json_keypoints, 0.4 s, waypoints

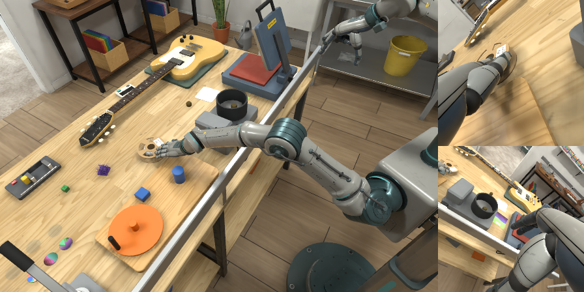R 432 -1 1278, 0 0 -100, 94 33 0, 93, tips 15 -10 122, 24 103 119, 6 105 123, -8 32 79, -18 32 70. L 652 509 879, 5 -2 -100, -86 -52 -3, 27, tips 55 -103 75, 27 -140 92, 4 -150 97, -17 -142 92, -40 -120 81. Camera -66 728 1782, 58 -32 -75, -53 -85 -4
{"right": {"points": [432.4, -0.8, 1398.1, 378.8, -19.1, 1278.2, 485.7, 17.9, 1278.1], "thumb": [15.0, -9.9, 122.0], "index": [23.9, 103.2, 119.1], "middle": [5.9, 104.9, 122.9], "ring": [-8.5, 31.5, 78.6], "little": [-18.4, 32.5, 70.5]}, "left": {"points": [646.3, 512.0, 998.6, 631.8, 497.2, 878.1, 671.7, 521.3, 879.4], "thumb": [55.4, -103.5, 74.8], "index": [27.2, -140.3, 92.1], "middle": [4.3, -149.9, 96.8], "ring": [-17.5, -142.5, 91.7], "little": [-39.5, -120.0, 81.2]}}

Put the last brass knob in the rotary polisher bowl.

{"right": {"points": [432.8, -0.6, 1398.0, 379.3, -18.9, 1278.1, 486.1, 18.1, 1278.0], "thumb": [14.8, -9.7, 122.0], "index": [23.9, 103.3, 119.1], "middle": [5.4, 104.9, 122.9], "ring": [-8.6, 31.3, 78.6], "little": [-18.0, 32.5, 70.5]}, "left": {"points": [646.7, 512.3, 1016.0, 631.8, 497.2, 895.7, 671.2, 521.0, 896.6], "middle": [4.4, -149.1, 97.8], "ring": [-17.5, -142.6, 91.9], "little": [-39.6, -119.3, 81.7]}}
